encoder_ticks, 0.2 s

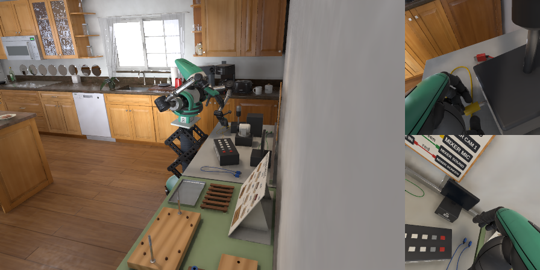R joints 33 102 11 103 102 -87 15, 408 -435 419, 0 0 -100, 100 0 0, 96, tips 15 -12 123, 21 106 124, 4 106 125, -13 107 122, -28 104 102. L joints 110 18 -127 124 83 -97 -147, 343 138 33, 34 7 -94, 21 -98 0, 13, tips 18 -28 106, 17 -67 108, 7 -44 74, -10 -41 64, -22 -40 58. Torso joints 254. Base. Camera 950 -2034 899, -34 86 -38, 93 36 -3
2427,3211,2169,3217,3206,1053,2215,96,15,-12,123,21,106,124,4,106,125,-13,107,122,-28,104,102,3295,2251,603,3458,2992,943,374,13,18,-28,106,17,-67,108,7,-44,74,-10,-41,64,-22,-40,58,254,0,0,2048

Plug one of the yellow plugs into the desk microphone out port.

2426,3212,2170,3217,3206,1053,2215,96,15,-12,123,21,106,124,4,106,125,-13,107,122,-28,104,102,3295,2252,604,3464,2993,942,379,12,18,-28,106,17,-66,107,7,-44,74,-10,-41,66,-21,-40,59,254,0,0,2048
